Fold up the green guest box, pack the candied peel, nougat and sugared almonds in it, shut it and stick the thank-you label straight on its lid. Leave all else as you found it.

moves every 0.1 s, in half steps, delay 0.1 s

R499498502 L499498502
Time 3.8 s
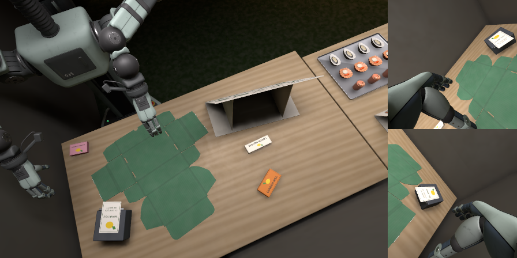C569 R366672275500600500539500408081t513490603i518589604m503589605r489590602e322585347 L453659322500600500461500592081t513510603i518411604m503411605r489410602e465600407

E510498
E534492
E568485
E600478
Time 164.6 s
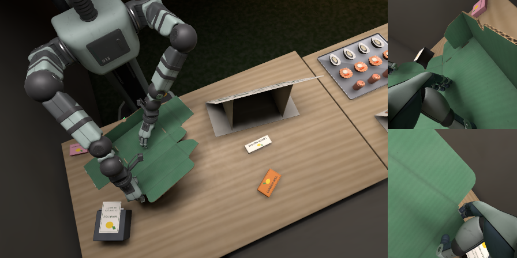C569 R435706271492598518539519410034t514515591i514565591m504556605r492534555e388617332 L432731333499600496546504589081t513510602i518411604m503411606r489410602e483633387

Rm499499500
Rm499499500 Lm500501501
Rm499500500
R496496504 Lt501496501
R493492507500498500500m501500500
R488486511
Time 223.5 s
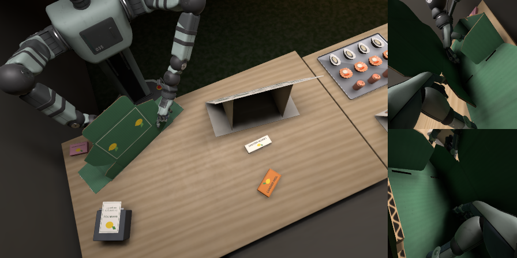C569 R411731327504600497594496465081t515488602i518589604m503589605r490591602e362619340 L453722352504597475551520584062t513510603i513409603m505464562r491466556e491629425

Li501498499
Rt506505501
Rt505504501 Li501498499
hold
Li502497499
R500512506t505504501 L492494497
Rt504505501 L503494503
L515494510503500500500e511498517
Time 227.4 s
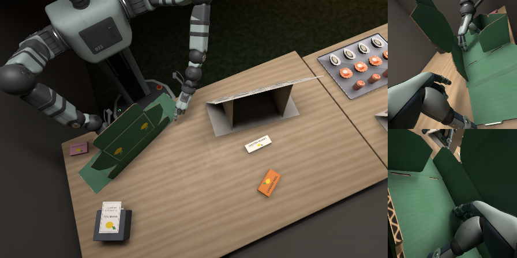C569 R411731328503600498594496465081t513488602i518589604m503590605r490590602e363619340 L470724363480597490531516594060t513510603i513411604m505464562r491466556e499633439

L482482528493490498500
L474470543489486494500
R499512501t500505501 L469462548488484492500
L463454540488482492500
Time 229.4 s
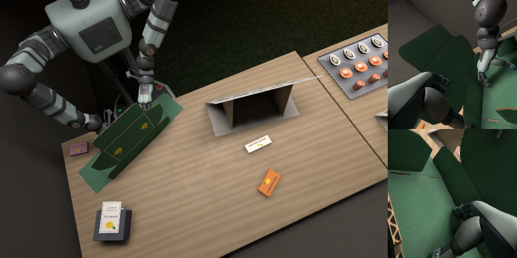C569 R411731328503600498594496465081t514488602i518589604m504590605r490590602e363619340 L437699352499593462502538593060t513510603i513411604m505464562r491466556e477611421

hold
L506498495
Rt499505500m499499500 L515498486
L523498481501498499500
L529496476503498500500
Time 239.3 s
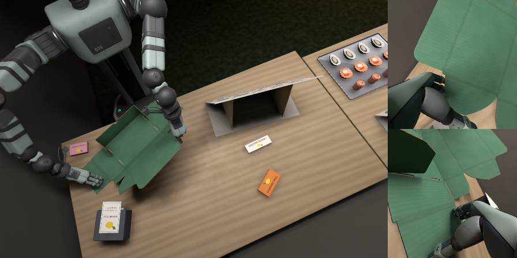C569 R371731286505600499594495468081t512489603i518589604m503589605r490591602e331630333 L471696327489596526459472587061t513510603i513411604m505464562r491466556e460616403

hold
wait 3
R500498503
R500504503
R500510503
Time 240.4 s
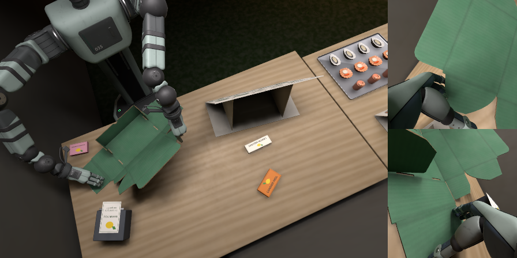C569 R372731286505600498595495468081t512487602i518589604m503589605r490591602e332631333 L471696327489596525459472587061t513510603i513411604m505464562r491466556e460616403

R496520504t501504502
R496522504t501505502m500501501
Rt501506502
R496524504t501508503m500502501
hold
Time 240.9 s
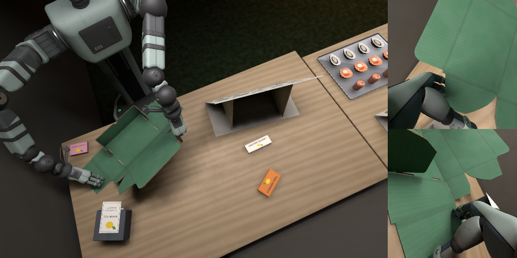C569 R372731286505600498595495468081t512485602i518589604m503588605r490591602e332631333 L471696328489596525459472587061t513510603i513411604m505464562r491466556e460617403

R494524505t501510503
Rm500503500
Rt501511503
Rt501512504
Rt502513504m500503501
R496522504m500503501
Rt502513504m500503501
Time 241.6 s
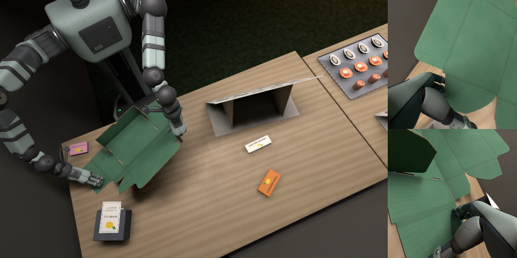C569 R372731286504600498594495468081t512486602i518589604m503589605r490591602e332631333 L471696328489596525459472587061t513510603i513411604m505464562r491466556e460617403

Rt502514504m500503500
hold
L500500500
Rt502514504m499503500 L494496505
Rt502515504 L487490512500502500500
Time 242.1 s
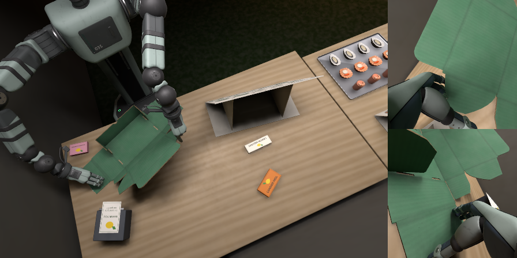C569 R371731286504600498595495468081t513487602i518589604m504590605r490591602e332631333 L471696328489596525459472587061t513510603i513411604m505464562r491466556e460617403

L479484519497504500500
L475480523497506500500
Rt502516504 L475478526497506500500
L474478527499506499500
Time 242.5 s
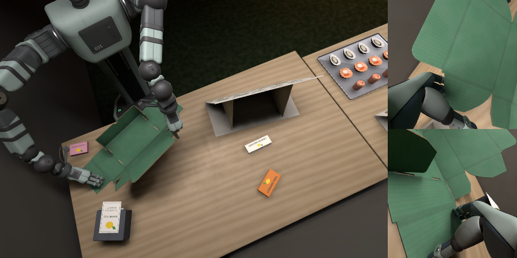C569 R371731286504600498595495468081t513488603i518589604m504590605r490591602e332631333 L468693331489596524461474588061t513510603i513411604m505463562r491466556e461611407

R498522504 L474480527499506499500
Rt502516504m499502500 L471480527497506500500
Rt502516504 L472484529496506498500e509478527
Rt502517504 L472486529496508498500
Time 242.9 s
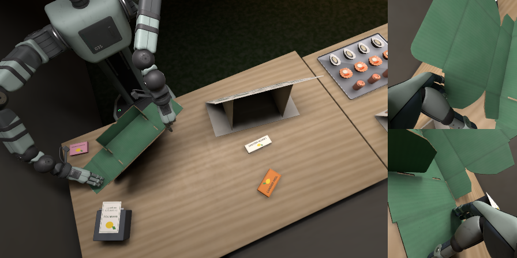C569 R371731286504600498595496468081t513488603i518589604m504591605r490591602e332631333 L462688337491597523464476590061t513510603i513411604m505463562r491466556e462605413

L473488530496508498500
Rm499501500 L473490530496508498500
L472494532496508498500
L469496531494510500500
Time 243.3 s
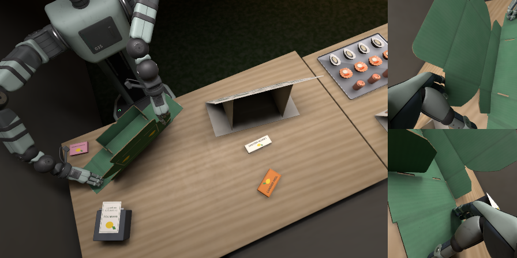C569 R371731286504600498595496468081t512488603i518589604m503591605r490591602e332631333 L456685344494598519470480593061t513510603i513411604m505463562r491466556e463600419

Rt502518504 L470498533493512498500
L470500533493512498500
Rm499500501 L472502532493512498500i500501500
L475502532493512498500
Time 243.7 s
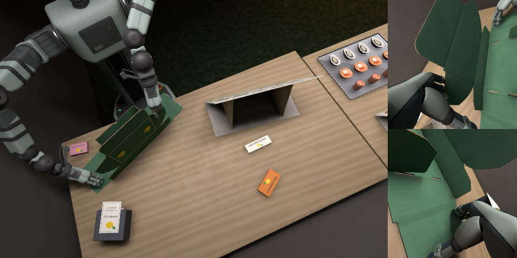C569 R371731286504600498595496468081t512488603i518589604m503591605r490591602e332631333 L450685350497599515476484596061t513510603i513411604m505463562r491466556e464597425

L472506532493512498500
L469508529493512498500
Rm499499500 L469510529492512500500
L471512530492512500500i501502500
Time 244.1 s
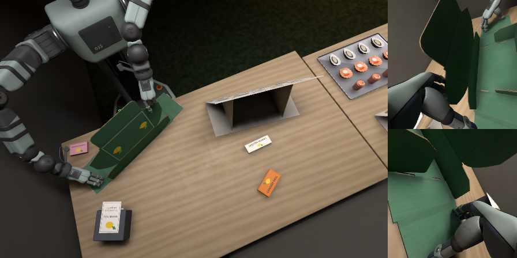C569 R371731287504600498595496468081t512489603i518589604m503591605r490591602e332631333 L443686358499600509486491599060t513510603i513411603m505463562r491466556e465594429

Rt503518504m499499500 L473516530494512500500i501503501
Rt503519504 L475518529494512500500i501504501
Rm499498501 L475520529493514501500i501505502
L476522530494514500500i500507502
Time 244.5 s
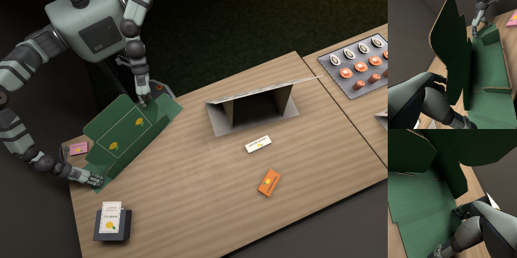C569 R371731286504600498595496468081t512488603i518589604m503591605r490591602e332631333 L437689364500600503494497600060t513510603i513412604m505463562r491466556e466594431

L476524530497514500500i500507502e512510495
L476524527500514500500i500507502
L481522523500510500500i500506501
Rt503520504m500497501 L484516518500508500500
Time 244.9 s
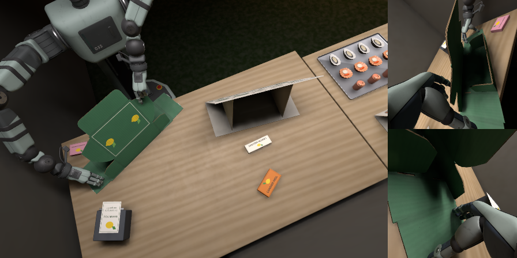C569 R371731286504600498595496468081t512488603i518589604m503591605r490591602e332631333 L433693370500600500503500600057t513510603i513417605m505463562r491466556e468595430

L490508510
hold
L500502500i501502501
hold
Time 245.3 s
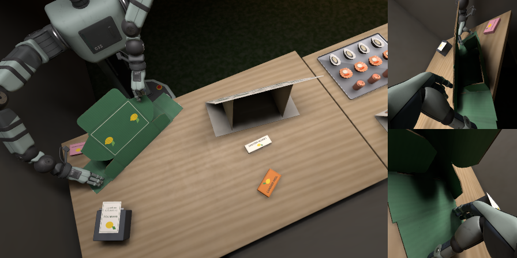C569 R371731286504600498595496468081t513488603i518589604m503591605r490591602e332631333 L430695373500600500508500600056t513511603i513421606m505463562r491466556e468596429

Rt503521504
Rm499496501
Li501501500
hold
Li501500500
Rt503522504 Li500499500
Rm499495502 L500502497
L499502496
hold
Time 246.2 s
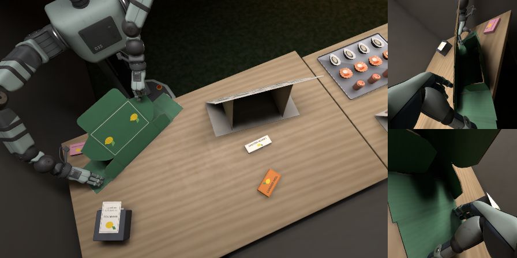C569 R371731286503600498595496468081t513489603i518589604m503591605r490591602e332631333 L430695373500600500508500600056t513511603i513420606m505463562r491466556e468596429

Li500499499
hold
Rt503522504m499494501 Li500498499
Li500499500
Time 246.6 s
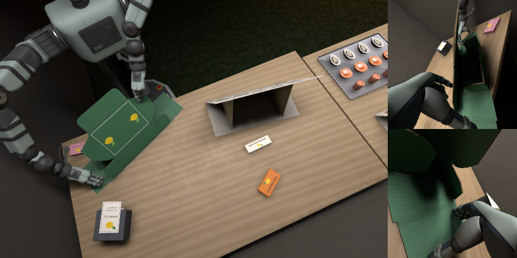C569 R371731286504600498595496468081t513489603i518589604m503591606r490591602e332631333 L430695373500600500508500600057t513511603i513419605m505463562r491466556e468596429

hold
Li500501501
Li501502501
hold
Rt503523505 Li501502500
Rm500493501
Li500501500
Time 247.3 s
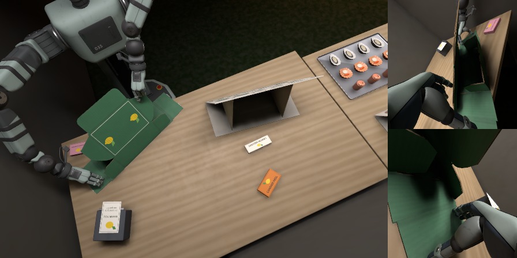C569 R371731286504600498595496468081t513489603i518589604m503590605r490591602e332631333 L430695372500600500508500600056t513511603i513420606m505463562r491466556e468596429

L504496493
L513490485500496500500
L523482478500492500500
Rt503522504m499493501 L531474471501490499500
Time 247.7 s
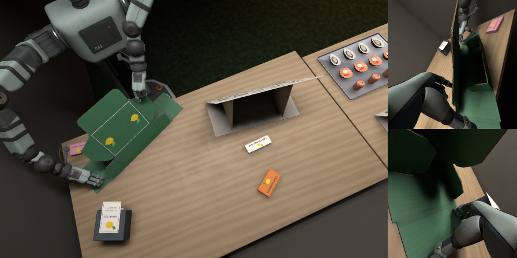C569 R371731286504600498595496468081t513490603i518589604m504590605r490591602e332631333 L432694371500600500506500600056t513511603i513420606m505463562r491466556e468596429

L535470464503490500500
L538472462506490500500
L542476463508490500500
Rt503522503 L544480465508492500500i500494499
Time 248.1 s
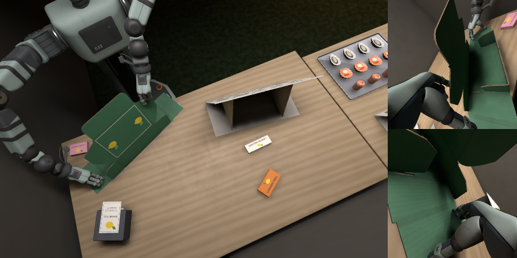C569 R371731286504600498595496468081t513490603i518589604m503589605r490591602e332631333 L440688364500600503499497600056t513511603i513420606m505463562r491466556e469595432

L545482466508494500500i500492498
L546486468508496500500i500493498
L549490476508500500500i500496499
L553494489
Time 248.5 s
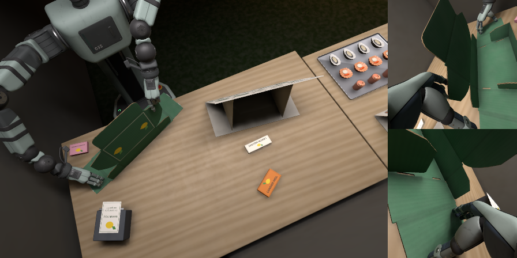C569 R371731286503600498595496468081t513489603i518589604m503589605r490591602e332631333 L449685358500600509495491599060t513511603i513413604m505463562r491466556e470596432

Rm500495501 L554500502501504499500
Rt502522504 L552506512499506499500
L547512522494508500500
L541516530492510500500e548522546
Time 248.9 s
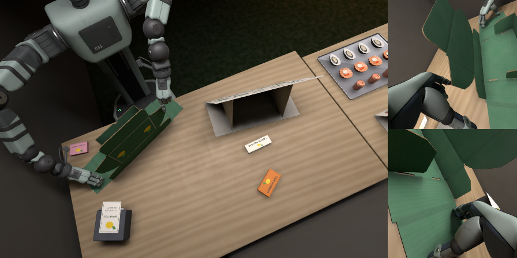C569 R371731286504600498595496468081t513489603i518589604m503589605r490591602e332631333 L461685358500599510498490599061t513510603i513411604m505463562r491466556e475598436

L536524532491510503500
Rt502522504 L530532527491510505500
L523544519491510508500
L515552513492510512500
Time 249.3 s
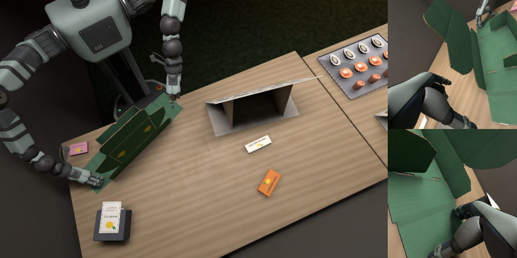C569 R371731286503600498595496468081t513489603i518589604m503589605r490591602e332631333 L468690364498600503506497600061t513510603i513411604m505463562r491466556e485604445

L512558508494510514500
Rt502521504m501496502 L511558503494510514500
L510558502494510514500
L508558503494510514500
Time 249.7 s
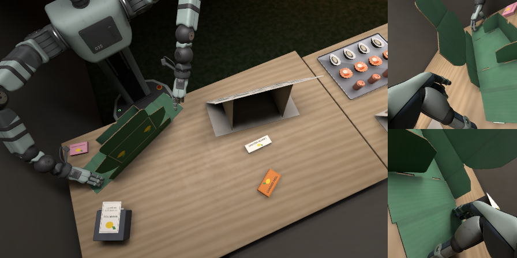C569 R371731286504600498595496468081t513490603i518589604m503589605r490591602e332631333 L471701366489599499513502599061t513510603i513411604m505463562r491466556e494614447

Rt502520504 L506560503494508517500
L503560497495506518500
Rt502519504m500496501 L497560494498506518500
L496560493498506518500
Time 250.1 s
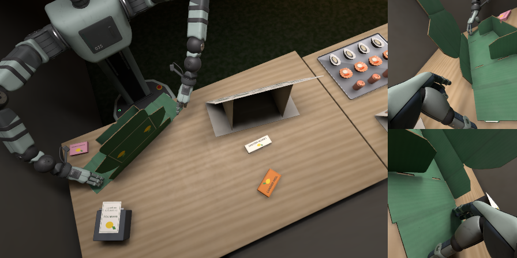C569 R371731286504600498594496468081t513490603i518589604m503589606r490591602e332631333 L472715366476597496519509598061t513510603i513411604m505463562r491466556e499626447

L496552493498504518500
Rm500497500 L497542494497504514500
Rt502518504 L499526496497502508500
hold
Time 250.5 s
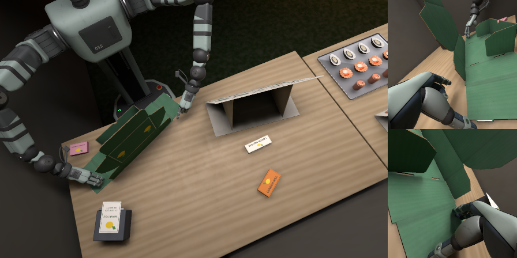C569 R371731286504600498595495468081t513490603i518589604m503589605r490591602e332631333 L471725365465593495521513597061t513510603i513411604m505463562r491466556e501636443

hold
Rt502518504m501498501 L499500499
hold
R497518506t502517504
R497498506
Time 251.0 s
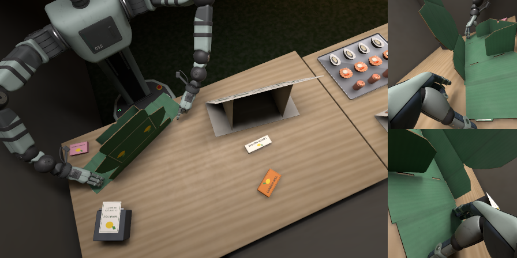C569 R371731286504600498595496468081t513490603i518589604m503589605r490591602e332631333 L471726365464593495521513597061t513510603i513411604m505463562r491466556e502638443

R498474510
R504442513t502511502m500499500
R506420519t500495499m500502500 L498496504500500500500
R513416532501498499500t499486497
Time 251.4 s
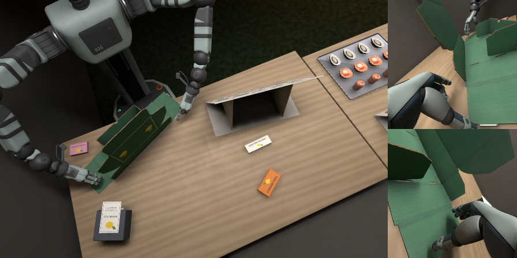C569 R372724288505600499594495468070t514505607i518589604m504587606r490591602e331625335 L471726364464593495521513597061t513510603i513411604m505463562r491466556e502638443

R521426543t499486497
R533446551500498500500t499490497m499501499
R545466557500496500500
R553482563
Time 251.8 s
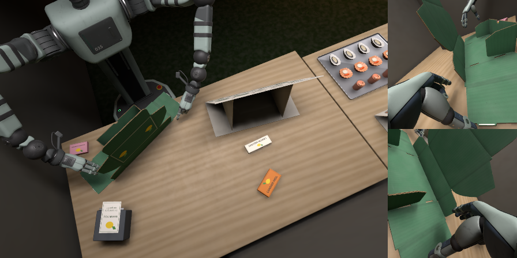C569 R377710297505600499595495469081t513491604i518589604m504589605r490591602e332611342 L471726365464593495521513597061t513510603i513411604m505463562r491466556e502637443

R557492564
R561498566 L500500503
R560502564500498500500
R560506564
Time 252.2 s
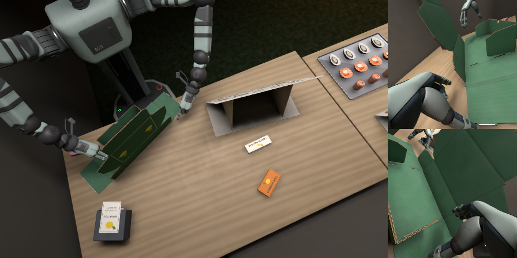C569 R388708309505600499595495470081t513490603i518589604m503590605r490591602e339605346 L471726365464593495521513597061t513510603i513411604m505463562r491466556e502637443

R557514559
R546536547
R534556534
R523572519
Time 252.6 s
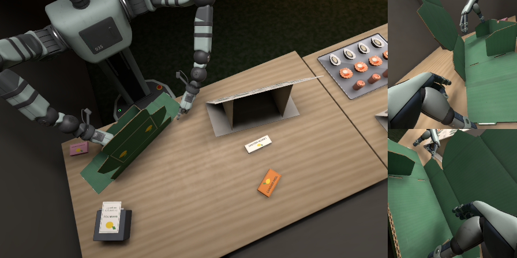C569 R401714322505600500595496470081t513490603i518589604m503590605r490591602e348604347 L471726365464593495521513597061t513510603i513411604m505463562r491466556e502637443

R515576510500500497500
R507568507
R498552504
R497528503
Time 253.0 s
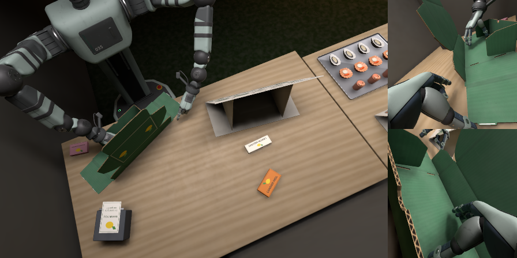C569 R404729324506600500595495471081t513490603i518589604m503590605r490591602e354617339 L471726365464593495521513597061t513510603i513411604m505463562r491466556e502637443

hold
hold
hold
hold
hold
